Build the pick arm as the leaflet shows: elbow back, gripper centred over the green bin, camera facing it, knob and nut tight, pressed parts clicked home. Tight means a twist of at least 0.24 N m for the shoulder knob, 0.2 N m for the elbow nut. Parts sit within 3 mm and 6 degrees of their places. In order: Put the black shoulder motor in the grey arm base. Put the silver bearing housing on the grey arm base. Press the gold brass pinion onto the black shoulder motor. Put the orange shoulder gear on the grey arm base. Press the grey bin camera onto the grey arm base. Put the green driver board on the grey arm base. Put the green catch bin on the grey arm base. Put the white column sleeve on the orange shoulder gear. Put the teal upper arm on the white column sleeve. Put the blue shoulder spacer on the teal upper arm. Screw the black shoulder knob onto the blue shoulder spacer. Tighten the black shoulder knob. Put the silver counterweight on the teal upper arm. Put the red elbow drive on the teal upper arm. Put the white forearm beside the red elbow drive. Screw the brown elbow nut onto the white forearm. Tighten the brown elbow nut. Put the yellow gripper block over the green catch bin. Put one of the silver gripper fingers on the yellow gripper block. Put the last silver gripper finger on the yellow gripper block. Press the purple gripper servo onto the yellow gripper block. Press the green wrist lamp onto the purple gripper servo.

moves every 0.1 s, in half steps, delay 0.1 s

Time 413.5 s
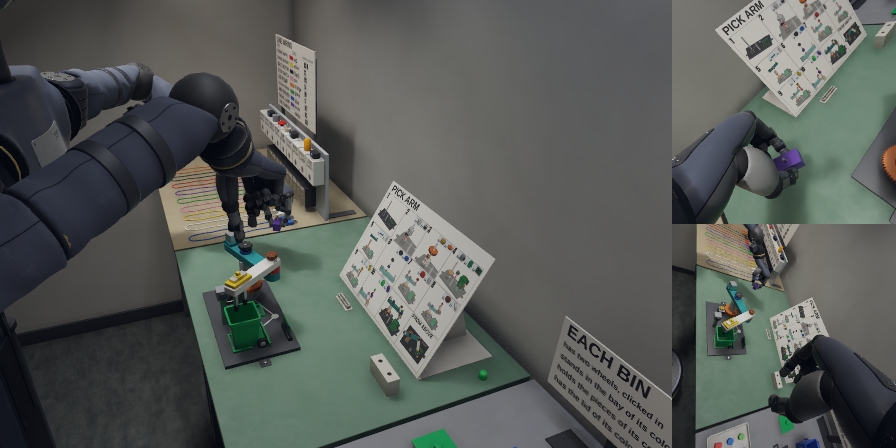C528 R470587410500600500528500596015t515526625i515568625m507544574r490540566l478539560e425558322 L463661552497598479401499510007t516470624i516441626m507455563r490458556l478459551e374575585

L486462397500520500500e514492499
L484460399498520500500e520492497
L484460399499518502500e526496496
L484462397500518502500e534500494
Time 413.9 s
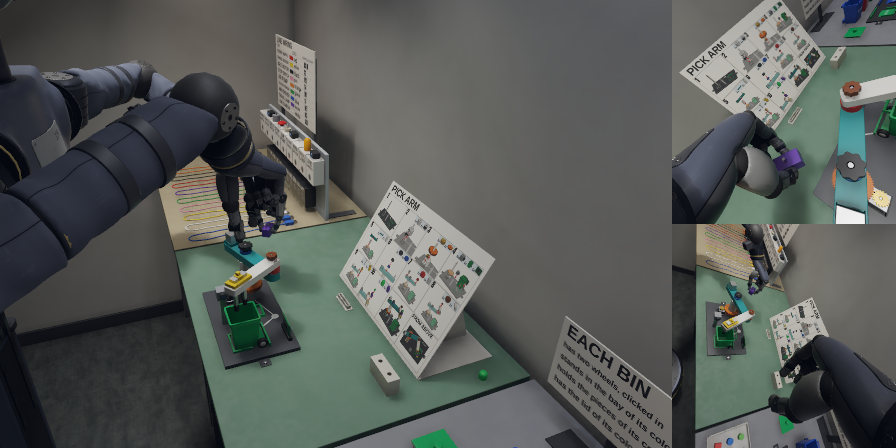C528 R470587410500600500528500596015t515526625i515568625m507544574r490540566l478539560e425558322 L460653529494598480403499524007t516470624i516441626m507455563r490458556l478459551e378574585

L486466398500518500500e541498492
L488466398498518500500
L488464396498520500500
L487464394500520500500
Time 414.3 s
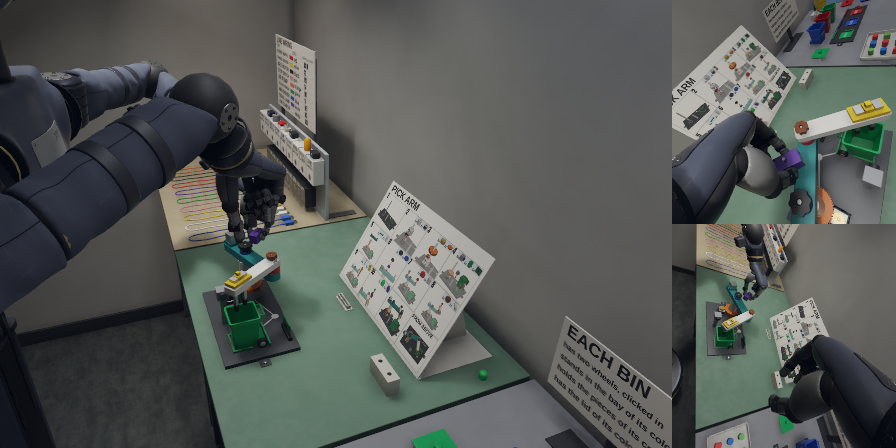C528 R470587410500600500528500596015t515526625i515568625m507544574r490540566l478539560e425558322 L456645506491598481407499537007t516470624i516441626m507455563r490458556l478459551e388574582

L487466392500518500500
L485478395500518500500e580500465
L484492405500518500500
L486516433498512500500
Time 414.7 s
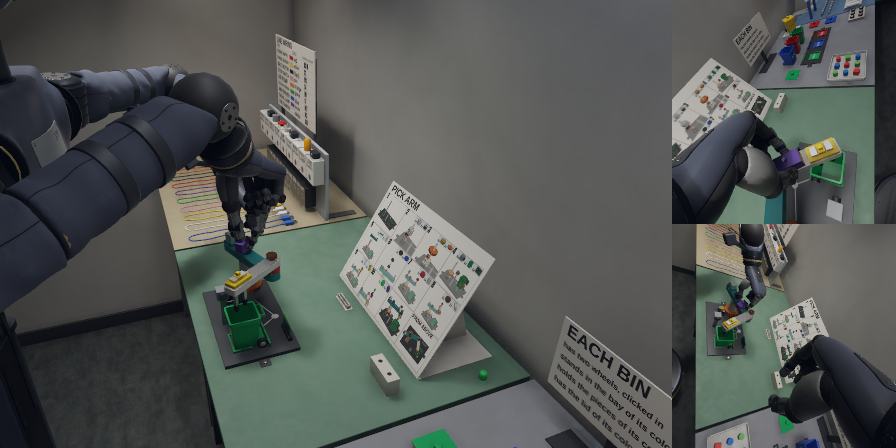C528 R470587410500600500528500596015t515526625i515568625m507544574r490540566l478539560e425559322 L453639483489598483414499550007t516470624i516441626m507455563r490458556l478459551e405575574

L491534463498506500500
L494526485
hold
L500500500500500500500
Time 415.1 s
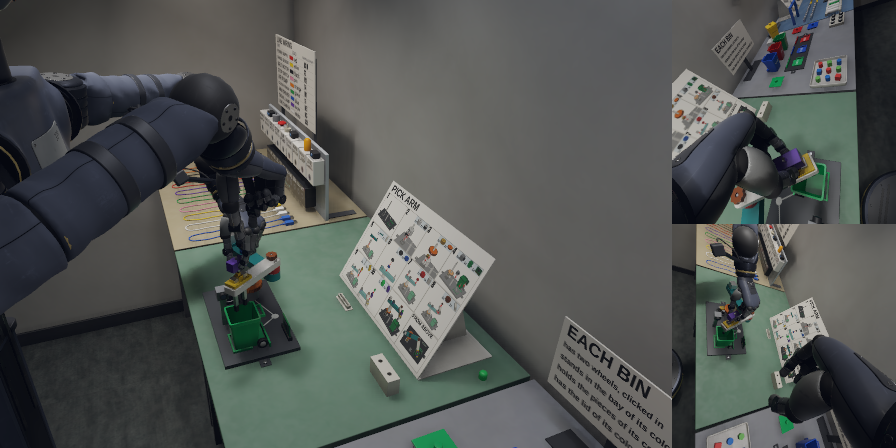C528 R470587410500600500528500596015t515526625i515568625m507544574r490540566l478539560e425559322 L451644476488598483416499554007t516470624i516441626m507455563r490458556l478459551e409579571

hold
hold
L502502500500500498500
L502506500499500496500
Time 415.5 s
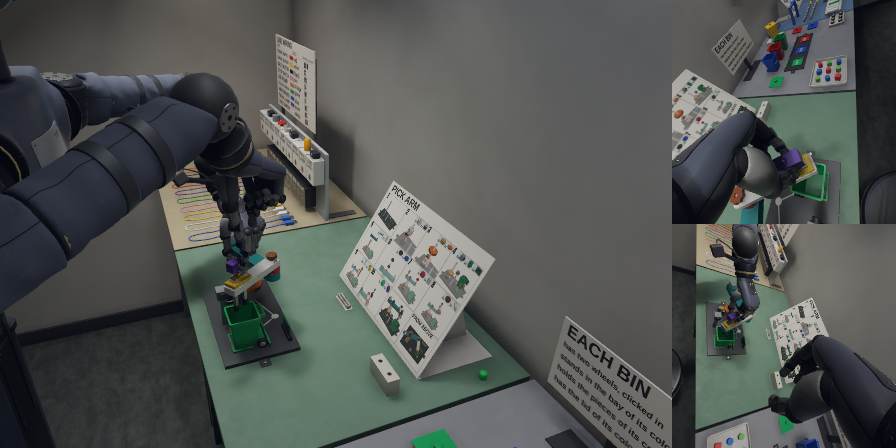C528 R470587410500600500528500596015t515526625i515568625m507544574r490540566l478539560e425559322 L452644476488598483416499554007t516470624i516441626m507455563r490458556l478459551e409579571

L502504500501500496500
hold
hold
hold
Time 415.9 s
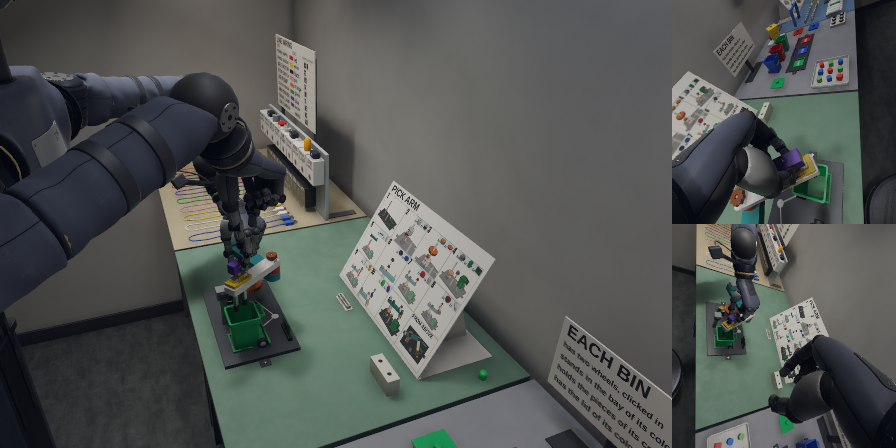C528 R470587410500600500528500596015t515526625i515568625m507544574r490540566l478539560e425559322 L452644476490598483416501554007t516470624i516441626m507455563r490458556l478459551e409580571

L498502500
L498506500498500499500
L498508500
L498508500
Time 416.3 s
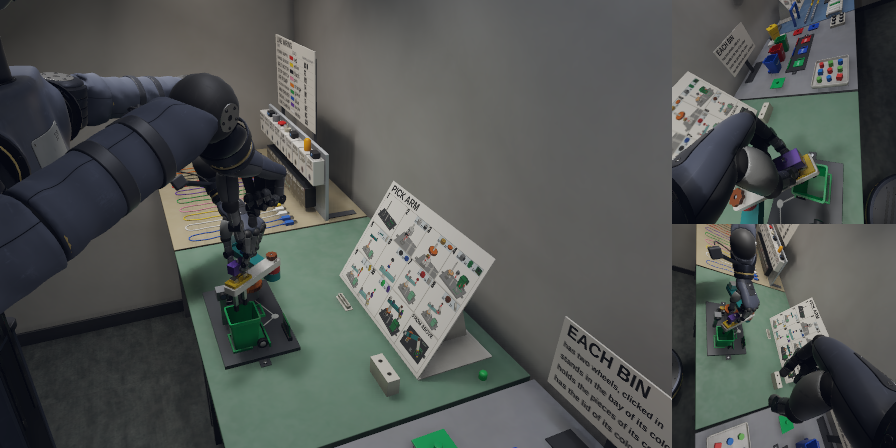C528 R470587410500600500528500596015t515526625i515568625m507544574r490540566l478539560e425559322 L452645475490598482416502554007t516470624i516441626m507455563r490458556l478459551e408581572

L498508500
L498510500
L500510500
L500510500
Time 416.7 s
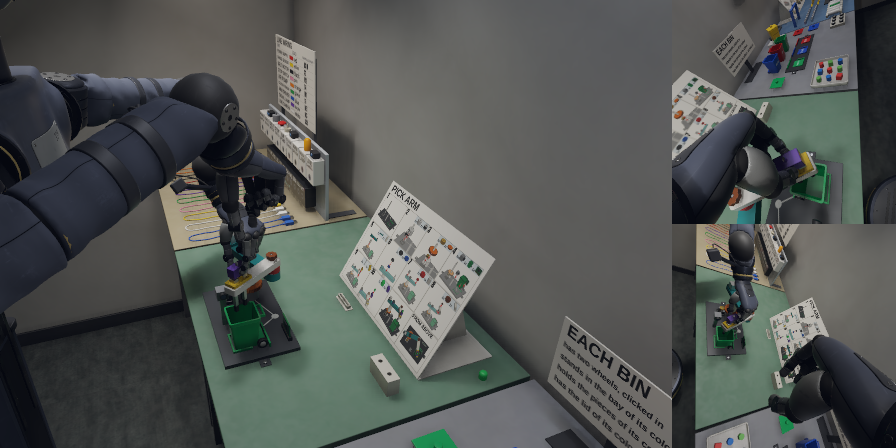C528 R470587410500600500528500596015t515526625i515568625m507544574r490540566l478539560e425559322 L452647475491598482416502554007t516470624i516441626m507455563r490458556l478459551e408582571

L500510502
L499512502
L499510502
L500498500
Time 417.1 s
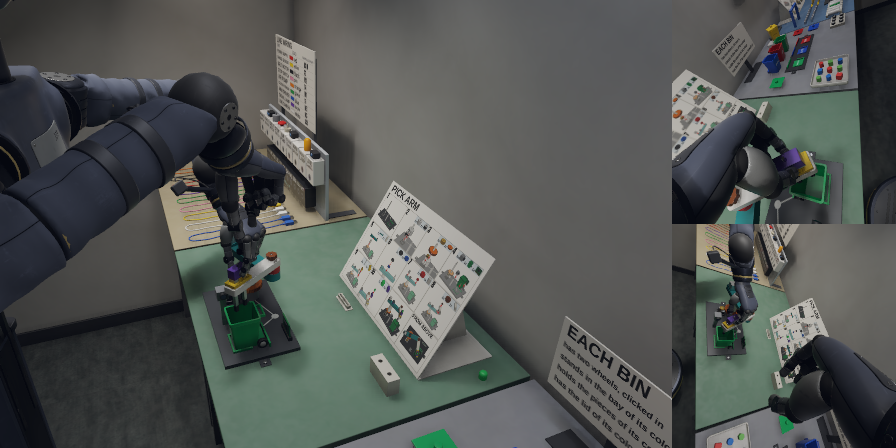C528 R470587410500600500528500596015t515526625i515568625m507544574r490540566l478539560e425559322 L452648476491598482416502554007t516470624i516441625m507455563r490458556l478459551e408583571

hold
hold
hold
hold
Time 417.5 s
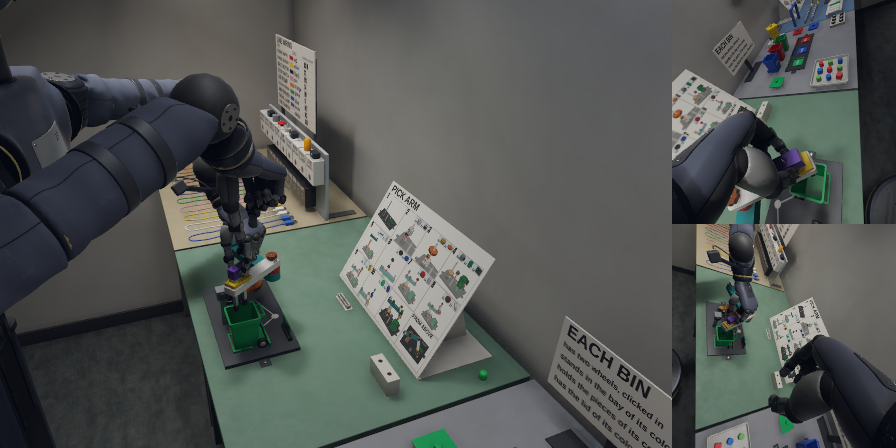C528 R470587410500600500528500596015t515526625i515568625m507544574r490540566l478539560e425559322 L452648475490598482416502554007t516470624i516441626m507455563r490458556l478459551e408583571

hold
Lt500493499i501507498
L498500500t500499500i500500501
Lt500501500i500498500
Lt500503500i500498500
L500502500t500504500i499497499
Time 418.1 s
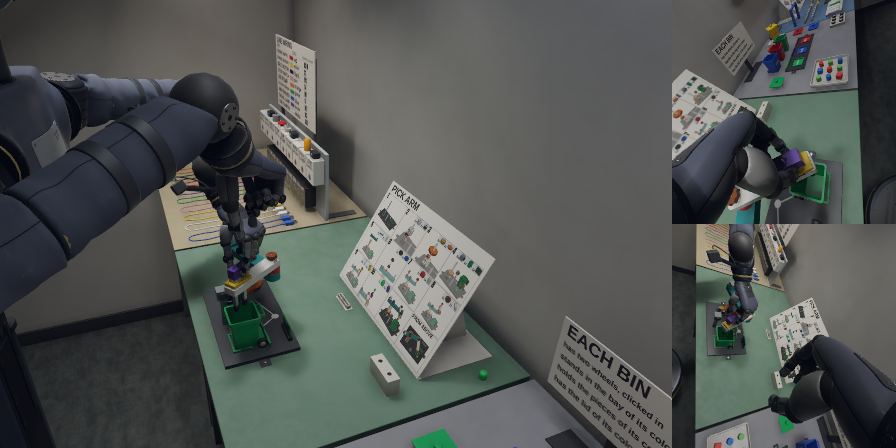C528 R470587410500600500528500596015t515526625i515568625m507544574r490540566l478539560e425559322 L452648476491598482416502554010t516472624i515438626m507455563r490458556l478459551e408583571

Lt500506500i499492499m500500502r500501502l500501502
Lt500503500m500501505r501503503l500501504
Lt500501500i500495500m500501504r500501506l500501503
Lm499501507l501502503
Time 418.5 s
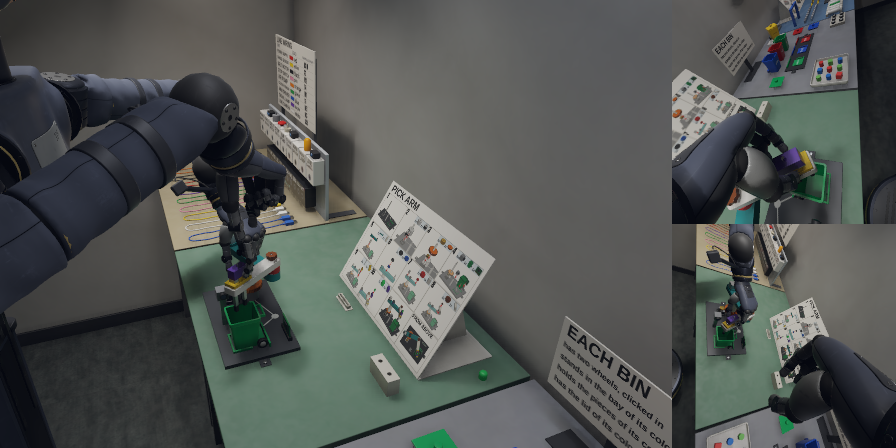C528 R470587410500600500528500596015t515526625i515568625m507544574r490540566l478539560e425559322 L452648476490598482416502554018t515476624i515430625m507456567r490460559l478460555e408583571

Lr500500503l501502503
R502488500500502500500 L500488500m500500505r500500502l501501503
R508468498500508500500 L502466500r500500502
R514458499500516500500 L500442500500498500500m500500502r500500502l500500502
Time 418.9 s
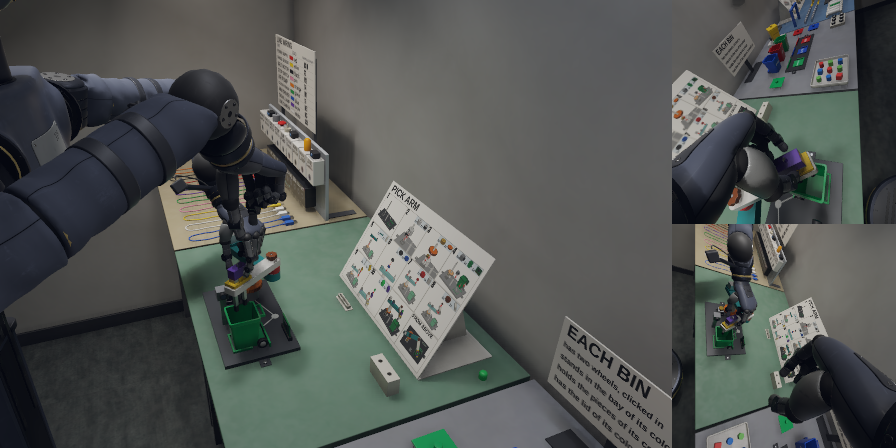C528 R471584410500600500531500595015t515526625i515568625m507544574r490540566l478539560e425558322 L452644476491598482416502554017t516476624i515430626m506457573r490460563l479461558e408581572

R518462498500526500500 L495424503502498500500r500500502
R524472496500532500500 L493410506504498499500r500500502
R526482496500534500500 L491402506506496499500e497438507
R528488495500536500500 L488400503506494499500e499434502
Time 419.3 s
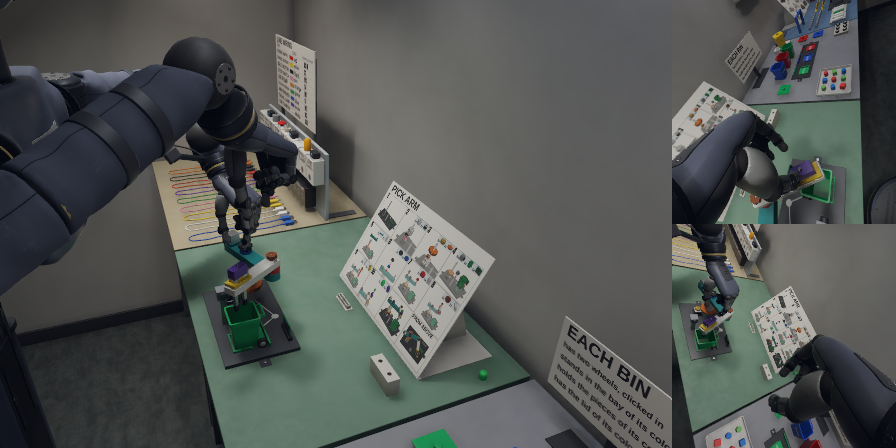C528 R476577409500600500551500586015t515526625i515568625m507544574r490540566l478539560e426555323 L451625477492598484415502552017t516476624i515430626m506457574r490460566l478461559e407570573

R530490495500536498500 L484402502505494497500
R530492495500536498500 L482402504508494498500
R530492495500534500500 L483402506508494498500
R530490495500534500500 L484402504508496498500
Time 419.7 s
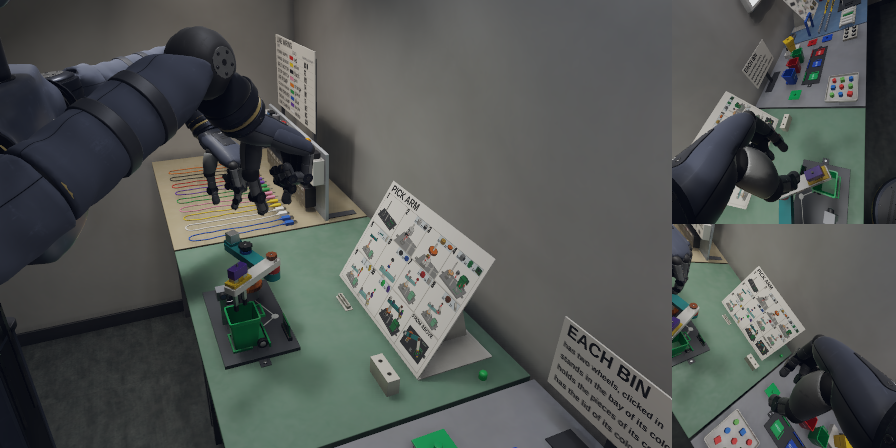C528 R484575408500600500575500567015t515526625i515568625m507544574r490540566l478539560e428553325 L447601478496599489412501547017t516476624i515430626m506457574r490460566l478461559e406557573

R529490493500536500500 L486402503508496498500e491436490
R529490493500536498500e509484512 L487400505508494498500e487434489
R527490494500536498500e509480512 L485400506508494498500
R528490495500534500500 L485404506507494496500
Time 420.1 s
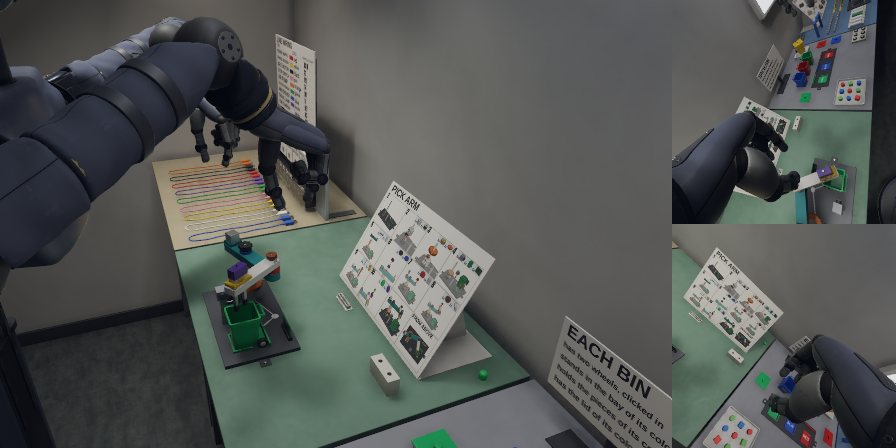C528 R489573406500600500588500547015t515526625i515568625m507544574r490540566l478539560e430549327 L444582479498600494410500544017t516476624i515430626m506457574r490460566l478461559e403544571

R528490495500534500500 L488410503507494496500
R528490495500536500500 L490424502506494499500
R528490495500536500500 L491446504506496499500
R530492495498534500500 L493470506504498499500
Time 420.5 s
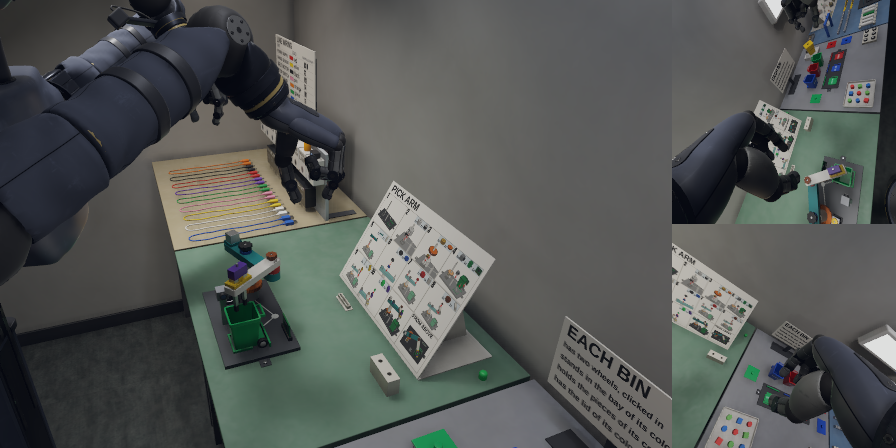C528 R495571405500600501598500521015t515526625i515568625m507544574r490540566l478539560e434546331 L442565480500600499408501540017t516476624i515430626m506457574r490460566l478461559e402535568

R530490495498534499500 L497488503
R530494497500536498500
R530504497500534500500e516482523
R524518496500528500500
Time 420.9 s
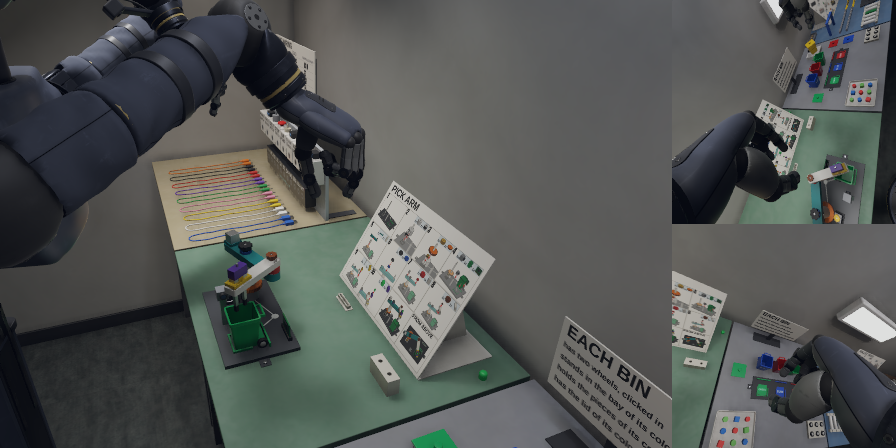C528 R502570404500600500600500495015t515526625i515568625m507544574r490540566l478539560e438542337 L441564481500600500408500540017t516476624i515430626m506457574r490460566l478461559e402534568

R515530494500520500500
R507530496500510500500
R503516497
hold
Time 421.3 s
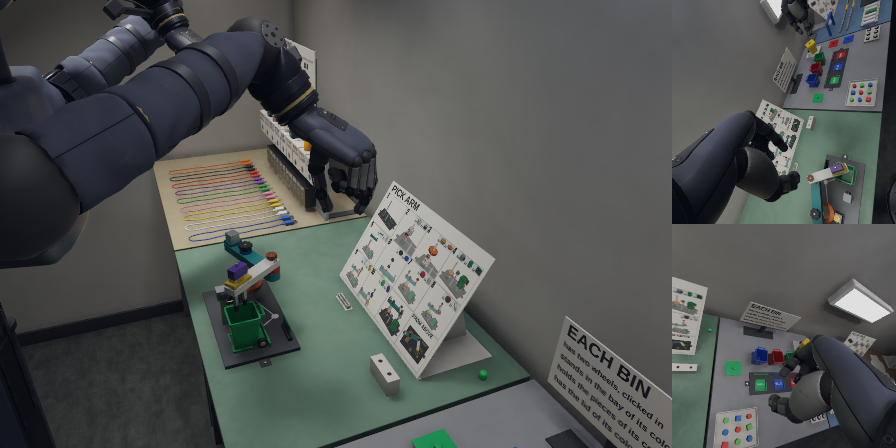C528 R505576403500600500599500485015t515526625i515568625m507544574r490540566l478539560e440543338 L441564480500600500408500540017t516476624i515430626m506457574r490460566l478461559e402534568

hold
hold
B500500503
B500500513
B500500527
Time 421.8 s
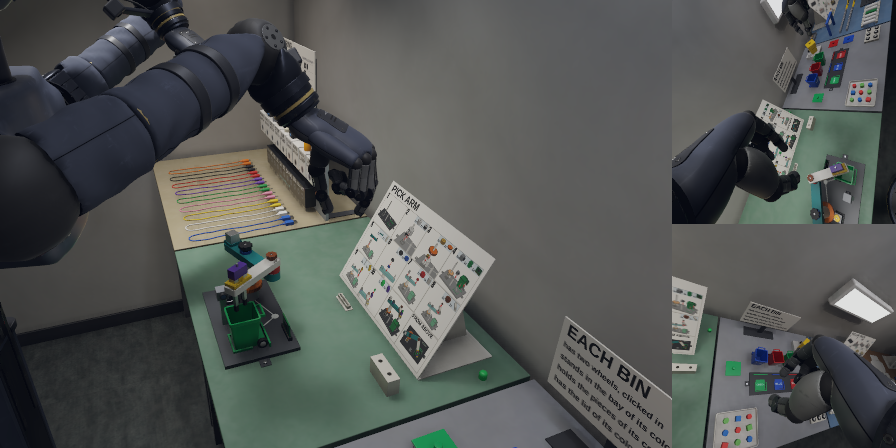C528 R505576404500600500599500486015t515526625i515568625m507544574r490540566l478539560e441543339 L441564481500600500408500539017t516476624i515430626m506457574r490460566l478461559e400534569

R499500504 L499500504 B500500540
B500500551
R500498508 B500500561
B500500568
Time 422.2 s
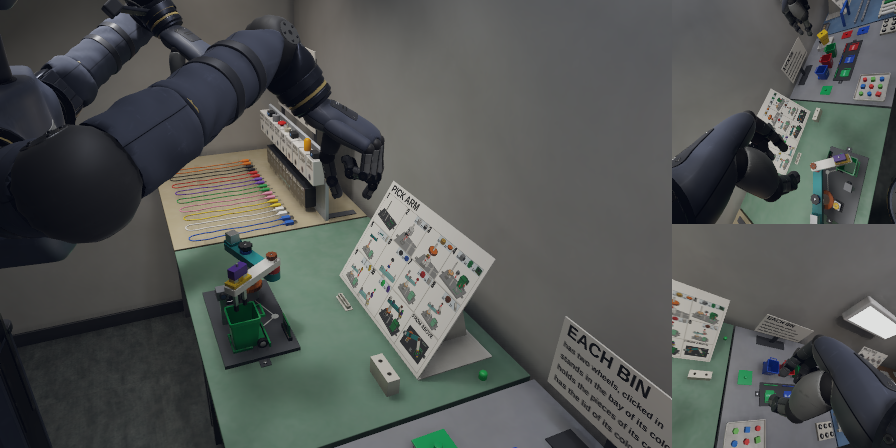C528 R509576424500600501600500500015t515526625i515568625m507544574r490540566l478539560e456543353 L436564492500600500404500527017t516476624i515430626m506457574r490460566l478461559e381534574

R499500502 L498500500 B500500572
B500500573
B500500573
B500500570
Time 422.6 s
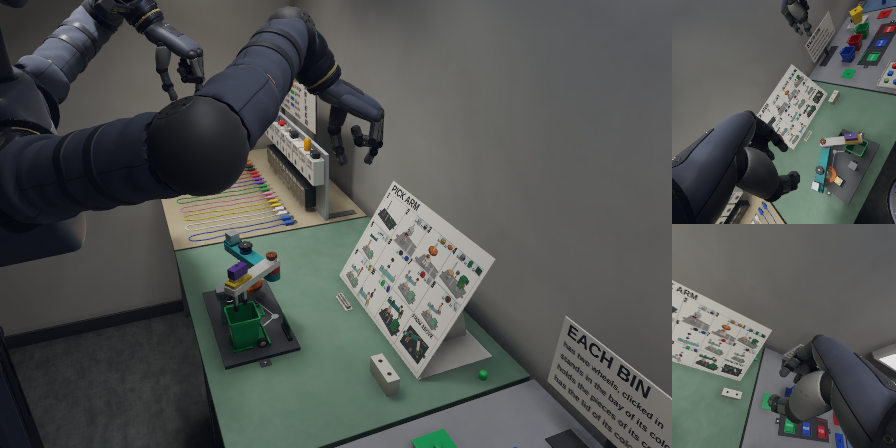C528 R509576463500600500597500524015t515526625i515568625m507544574r490540566l478539560e474543378 L421564510500600500400500503017t516476624i515430626m506457574r490460566l478461559e352535576

B500500563
B500500554
B500500544
R501500496 B500500532
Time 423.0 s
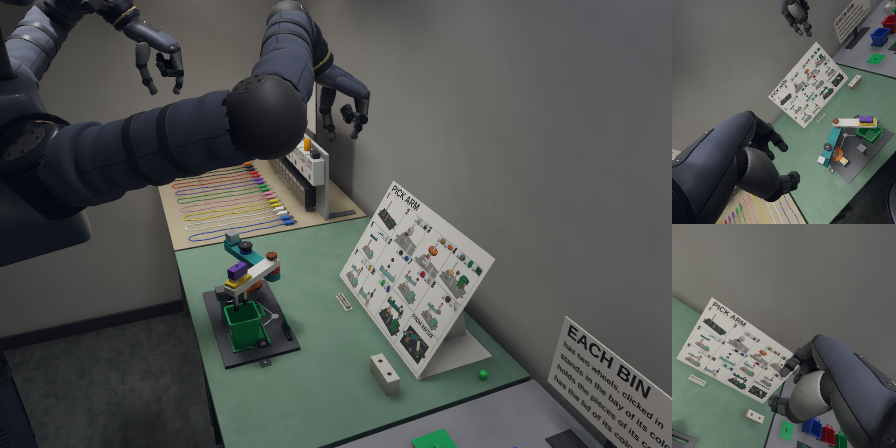C528 R504576487500600500592500539015t515526625i515568625m507544574r490540566l478539560e484543399 L410564520500600500401500487017t516476624i515430626m506457574r490460566l478461559e329535573

B500500518
R503500495
R503500495 L503500497
hold
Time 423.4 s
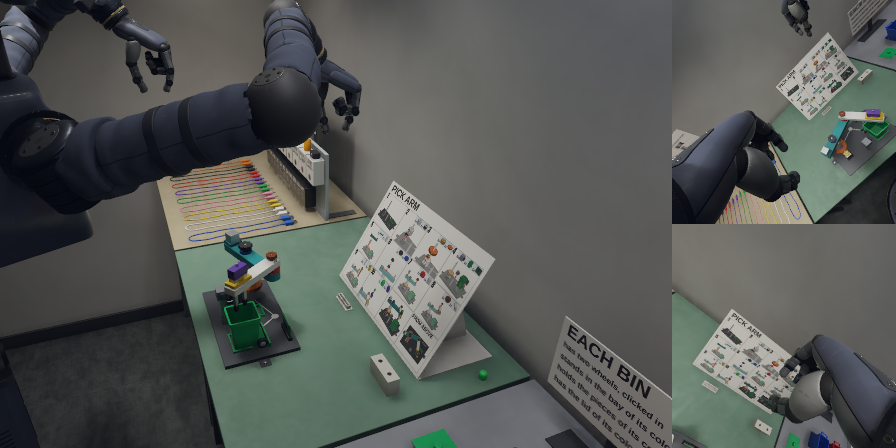C528 R502576493500600500590500543015t515526625i515568625m507544574r490540566l478539560e486543403 L407564522500600500402500482017t516476624i515430626m506457574r490460566l478461559e325534572

hold
hold
R498498500
hold
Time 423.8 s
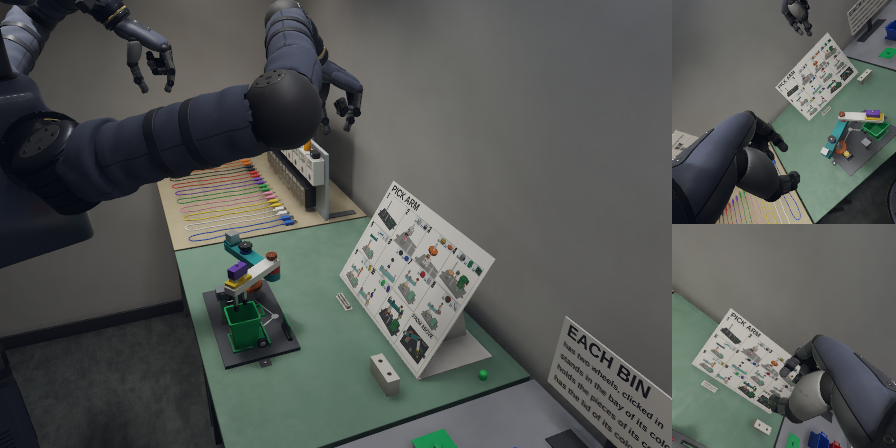C528 R503576493500600500590500543015t515526625i515568625m507544574r490540566l478539560e486543402 L407564522500600500402500482017t516476624i515430626m506457574r490460566l478461559e326534572

hold
hold
R500502500 L500502500
R500506500e500508500 L500508500e500508500
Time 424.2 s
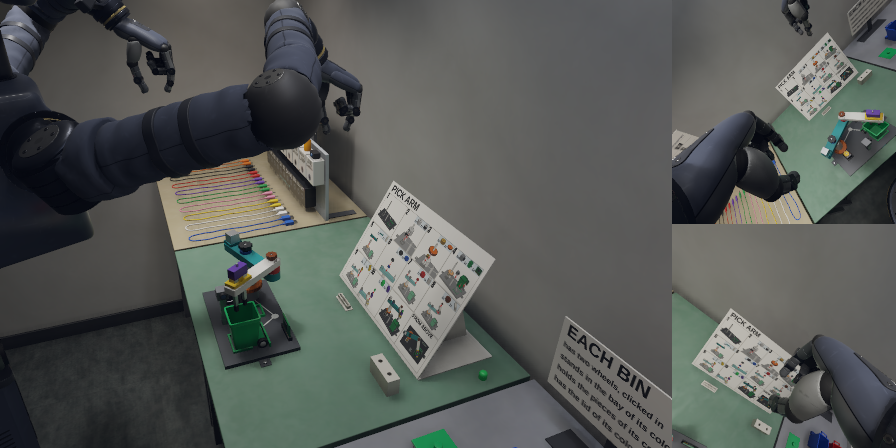C528 R503575493500600500590500543015t515526625i515568625m507544574r490540566l478539560e486543402 L407564522500600500402500482017t516476624i515430626m506457574r490460566l478461559e326535573

R500516500e500518500 L500516500e500516500
R500526500e500526500 L500524500e500526500
R500536500e500534500 L500534500e500536500
R500544500e500542500 L500544500e500542500
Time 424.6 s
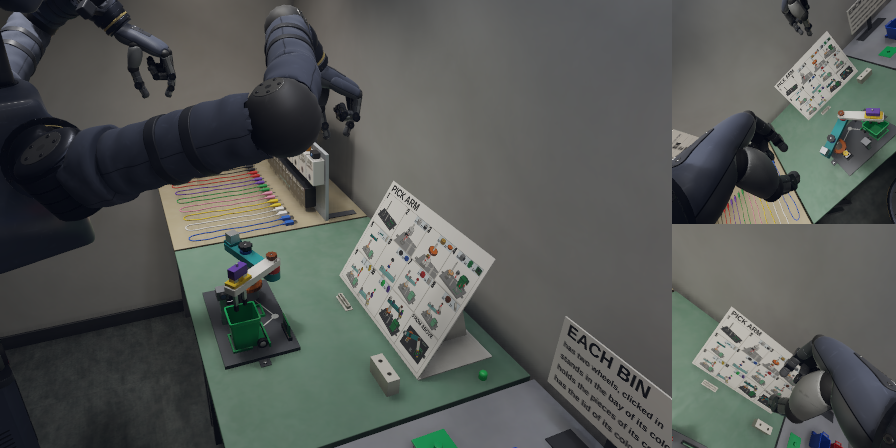C528 R503580493500600500590500543015t515526625i515568625m507544574r490540566l478539560e486549402 L407569522500600500402500482017t516476624i515430626m506457574r490460566l478461559e326540573

R500550500e502546500 L500550500e500546502
R500548500e502544500 L500548500e500544502
R500542500e500540500 L498542500e500540500
R500538500e500538500 L498540500e500540500
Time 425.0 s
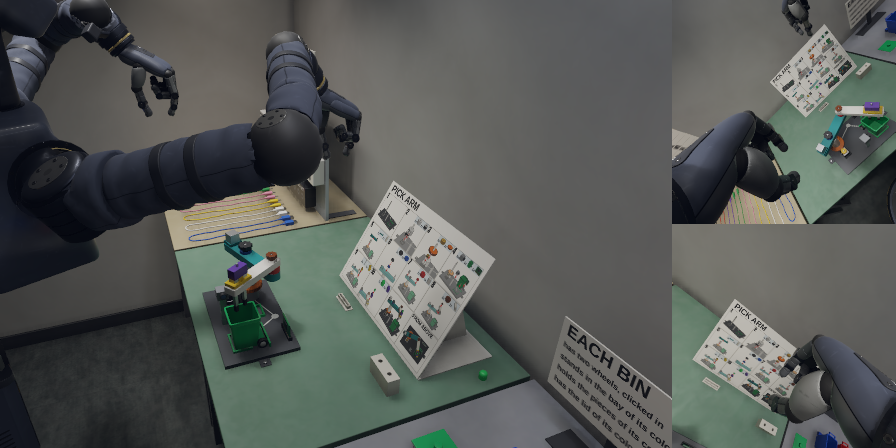C528 R503591493500600500590500543015t515526625i515568625m507544574r490540566l478539560e486559402 L407579522500600500402500482017t516476624i515430626m506457574r490460566l478461559e326550573

R498536500e500538500 L500538498e500538500
R498538500e500540500 L500538498e500538500
R500538500e500540500 L500538500e500538500
R500540500e500540498 L500540500e500540500
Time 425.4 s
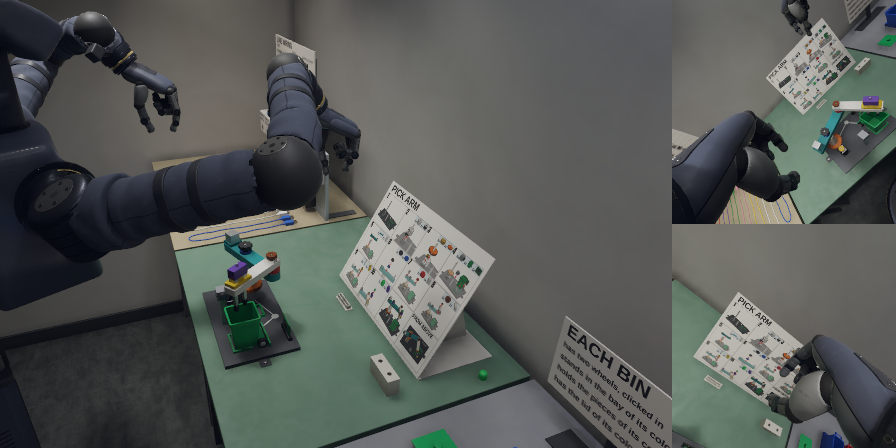C528 R502599493500600500590500543015t515526625i515568625m507544574r490540566l478539560e486567402 L407588522500600500402500482017t516476624i515430626m506457574r490460566l478461559e326558573

R500540500e500540500 L500538500e500540500
R500540498e500540500 L500540500e500540500
R500538498e500538500 L500540500e500540500
R500538500e500538500 L500538500e500540500
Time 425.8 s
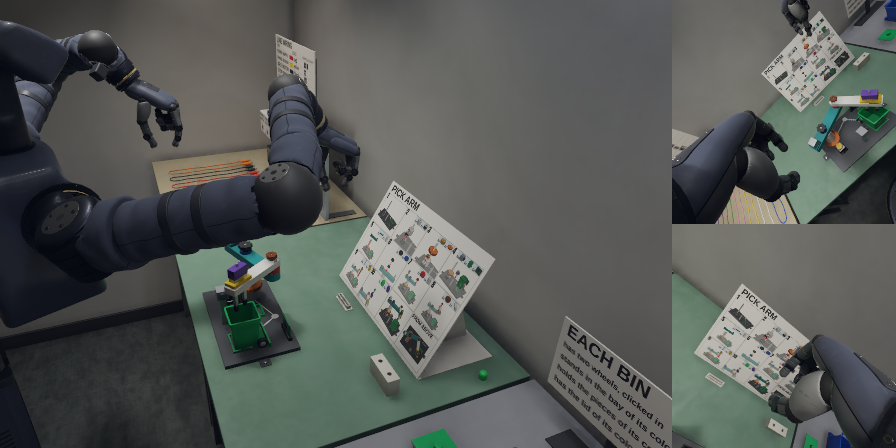C528 R503608493500600500590500543015t515526625i515568625m507544574r490540566l478539560e486576402 L407597522500600500402500482017t516476624i515430626m506457574r490460566l478461559e326567573

R500538500e500540500 L500538500e500540500
R500540500e500542500 L500540500e500540500
R500542500e500542500 L500542500e500540500
R500540500e500540500 L500540500e500540500
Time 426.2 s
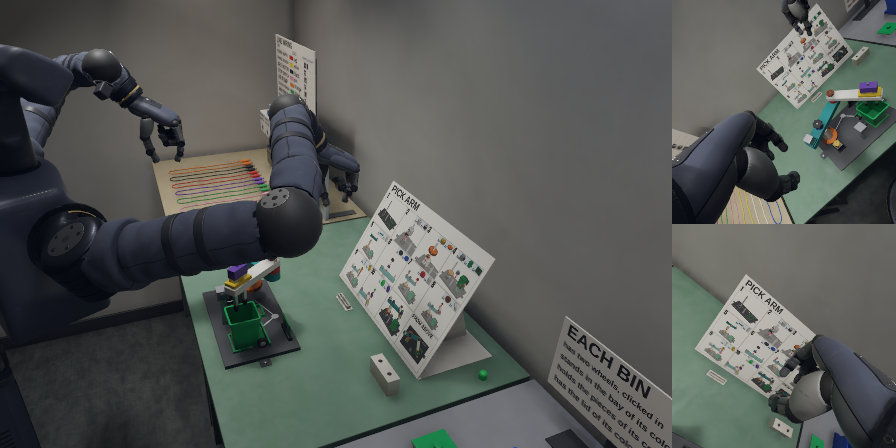C528 R503618493500600500590500543015t515526625i515568625m507544574r490540566l478539560e486585402 L407607522500600500402500482017t516476624i515430626m506457574r490460566l478461559e326576573

R500538500e500538500 L500538500e500540500
R500538500e500538500 L498538500e500540500
R498538500e500538500 L498538499e500538500
R498538500e500538500 L500538500e500538500
